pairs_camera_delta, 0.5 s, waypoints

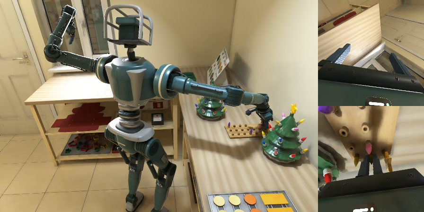R 659 121 1296, 38 77 50, -10 -51 86, 11. L -649 -480 1448, -48 48 74, -68 -73 3, 110. Base. Camera 835, -5 -86 -51

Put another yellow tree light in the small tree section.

R: position x=-12 y=-56 z=-20 rotation rx=+0.4 ry=-3.0 rz=+1.5 grip=-3 | base forward=+0 left=+0 turn_left=+0.0
